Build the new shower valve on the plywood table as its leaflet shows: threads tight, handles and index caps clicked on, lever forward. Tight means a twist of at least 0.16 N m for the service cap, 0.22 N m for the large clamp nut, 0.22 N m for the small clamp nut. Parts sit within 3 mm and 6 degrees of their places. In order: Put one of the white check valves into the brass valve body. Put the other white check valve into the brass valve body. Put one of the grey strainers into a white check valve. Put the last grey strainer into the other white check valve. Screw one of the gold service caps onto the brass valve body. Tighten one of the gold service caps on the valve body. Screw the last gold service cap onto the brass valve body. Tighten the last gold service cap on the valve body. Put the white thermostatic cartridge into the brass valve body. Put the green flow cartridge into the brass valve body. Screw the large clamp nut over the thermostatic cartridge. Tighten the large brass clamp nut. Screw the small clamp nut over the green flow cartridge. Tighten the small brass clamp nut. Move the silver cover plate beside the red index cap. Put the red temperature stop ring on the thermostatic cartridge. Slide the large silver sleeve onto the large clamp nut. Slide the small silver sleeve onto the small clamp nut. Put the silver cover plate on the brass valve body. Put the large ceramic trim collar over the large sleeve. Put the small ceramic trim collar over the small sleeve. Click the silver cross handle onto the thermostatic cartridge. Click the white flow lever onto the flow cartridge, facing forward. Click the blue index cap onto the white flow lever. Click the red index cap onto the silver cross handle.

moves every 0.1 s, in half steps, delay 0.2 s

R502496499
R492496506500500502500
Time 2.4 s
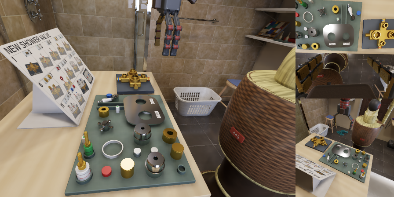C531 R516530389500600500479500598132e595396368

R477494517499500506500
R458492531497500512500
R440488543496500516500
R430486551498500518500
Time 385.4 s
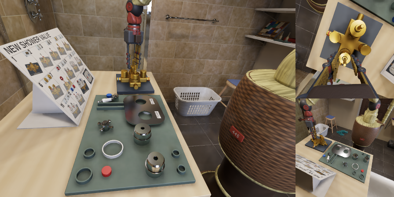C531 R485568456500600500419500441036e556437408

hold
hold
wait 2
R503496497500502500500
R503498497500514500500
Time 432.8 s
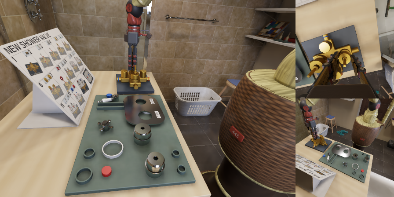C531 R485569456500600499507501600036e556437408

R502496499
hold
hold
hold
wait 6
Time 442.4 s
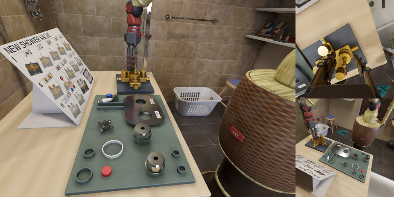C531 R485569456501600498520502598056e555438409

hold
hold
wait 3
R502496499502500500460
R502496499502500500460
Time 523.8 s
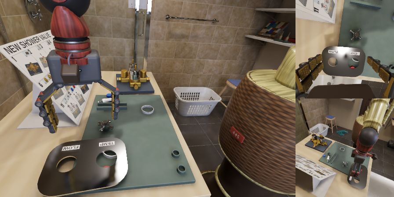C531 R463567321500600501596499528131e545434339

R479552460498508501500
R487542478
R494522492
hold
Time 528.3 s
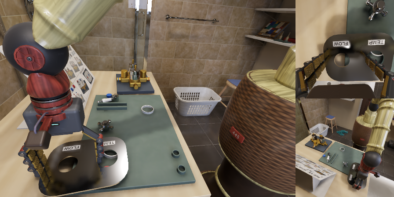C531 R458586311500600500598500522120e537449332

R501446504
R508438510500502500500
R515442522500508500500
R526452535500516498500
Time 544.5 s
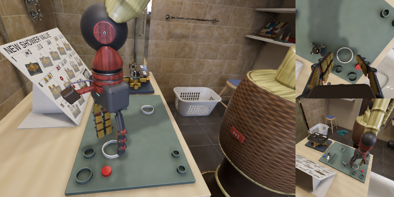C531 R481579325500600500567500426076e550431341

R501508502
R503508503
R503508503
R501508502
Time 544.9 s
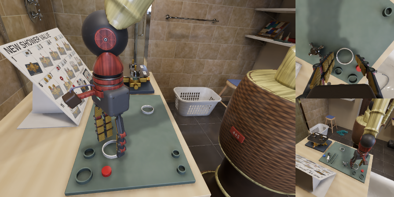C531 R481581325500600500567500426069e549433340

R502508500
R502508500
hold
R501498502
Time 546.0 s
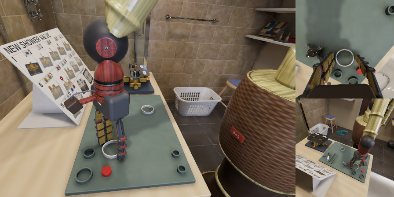C531 R481584325500600500567500426069e548434340

hold
hold
hold
hold
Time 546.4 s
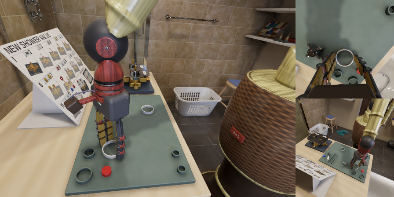C531 R481584325500600500567500426058e548434340

hold
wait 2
R501476502
R501452502
R502428507
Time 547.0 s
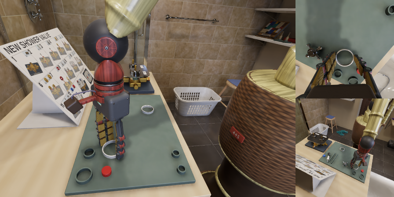C531 R481583325500600500567500426058e549433340

R504418517
R507428541498504500500
R507450565499506498500
R508468586500508498500
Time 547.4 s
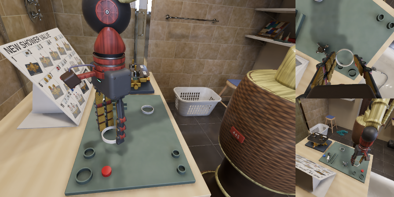C531 R481569328499600500567501426058e554426342

R508474595500510500500
R511478597500510500500
R513476600502508499500
R511476599502508499500
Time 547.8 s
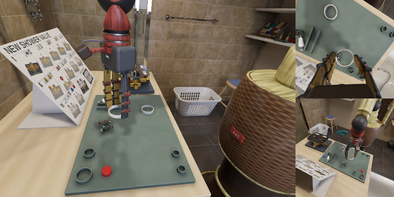C531 R483562348499600499561499421058e559419354

R509476597502510500500
R511476597502510500500
R511476597502508499500
R509474597502508499500
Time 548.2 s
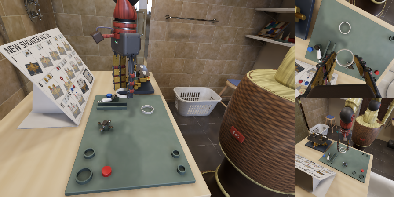C531 R485557370500600499555499417058e562416364

R510474595500510500500
R510476595500510500500
R511478597502508500500
R509480597502508499500
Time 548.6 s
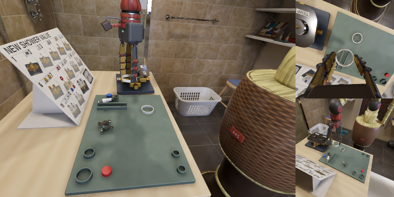C531 R487553391500600498550499413058e565414374

R508484596502506500500
R508488596
R509494597
R508496596
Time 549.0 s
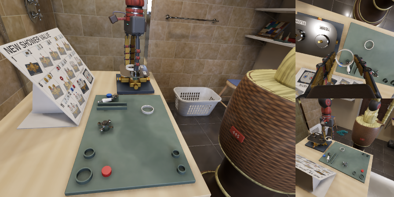C531 R489550412500600499546499411058e566415383

R509500591
R507510563
R504518534
R502512509
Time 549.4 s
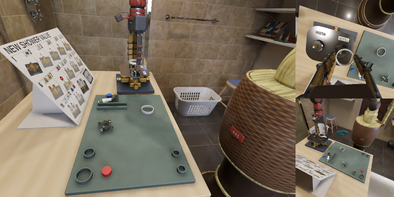C531 R490551431500600498546499411058e565419392

R502502500
hold
hold
R502496499
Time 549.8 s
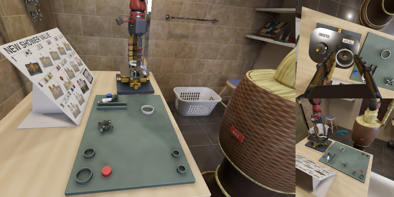C531 R490553432500600500546500411058e564420393

hold
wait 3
R503494495
hold
hold
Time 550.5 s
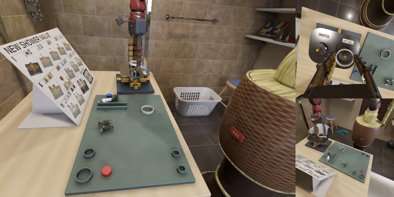C531 R490553432500600499546500411058e564420393

hold
hold
R502502499
R502510499
R500518498500500498500
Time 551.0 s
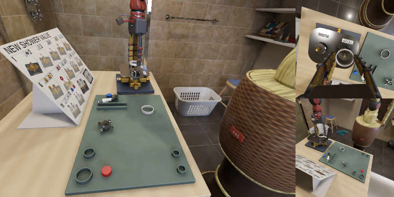C531 R490553432500600499546500411058e564420393

R500522500
R500520500502502500500
R500512500
R502504499
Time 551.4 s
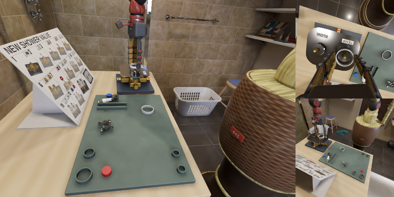C531 R490558432501600499546499411058e562423394

hold
hold
hold
hold
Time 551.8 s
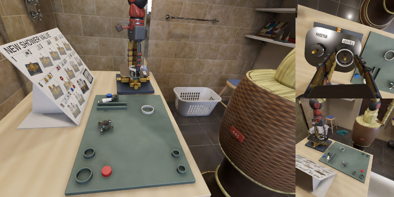C531 R489559432500600500545500411058e562423394

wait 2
R503498497
R503502497
R502504499
R502504499
R502502499
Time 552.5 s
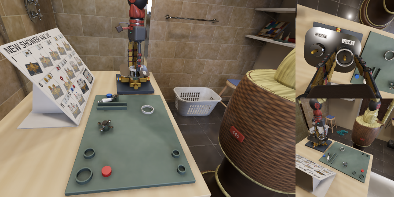C531 R489560432500600500545500411058e561424394

R504502499
R502502499
R502502499
R502502499
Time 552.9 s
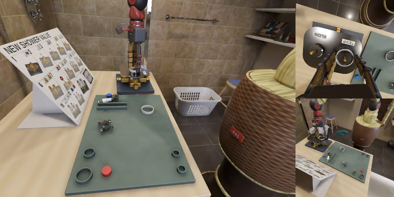C531 R490562432500600500545500411058e561424394

R502502499
R502502499
R502502499
R502504499
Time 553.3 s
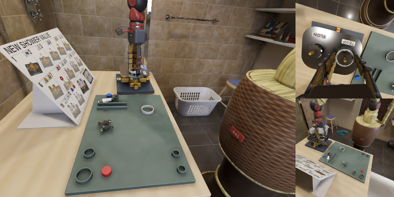C531 R490563432500600500545500411058e560425395

R502504499
R502502499
R502502499
hold
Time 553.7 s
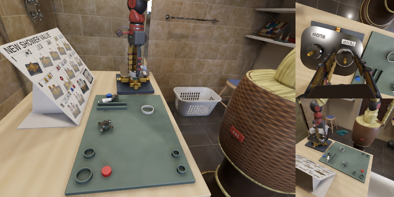C531 R489565432500600500545500411058e560426395

hold
hold
R503500497500500500514
R503500497500500500509
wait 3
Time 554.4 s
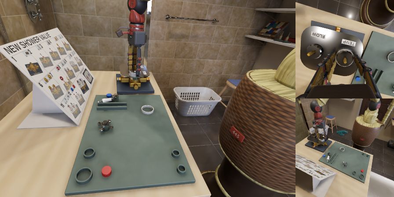C531 R489565432500600500545500411058e560426395

hold
hold
hold
hold
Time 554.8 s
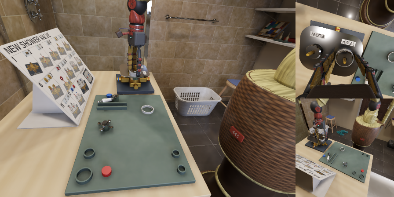C531 R490565432500600500545500411067e560426395

R502474500
R502452499
R504432491500498500500
R511432478
R518452453500498500500
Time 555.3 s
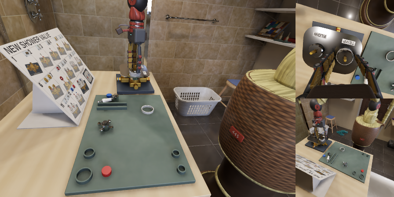C531 R490559432500600500545500411067e563422393

R526482426498496500503
R530500411498494500500
R530506409500494500500
R532508409500494500500
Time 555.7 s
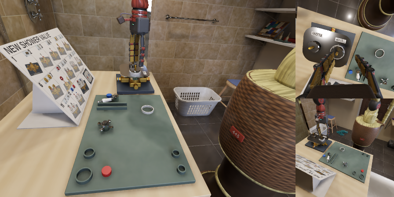C531 R494551420500600500548500412067e568415385

R535508408498494500496
R533510407498494500500
R530518411498494500500
R528534420
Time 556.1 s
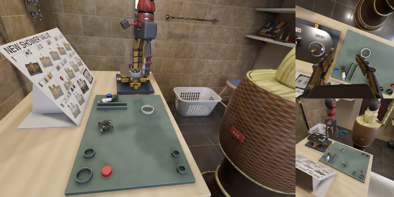C531 R499554403500600500551500414070e572411378

R522552433498498500504
R519570447
R514576458
R514566468
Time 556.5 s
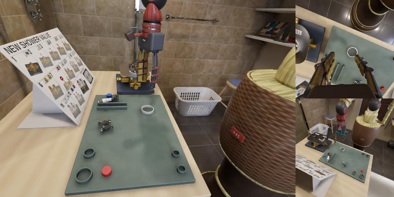C531 R505561386500600500554500416064e571412371

R508546477
R507524487
hold
hold
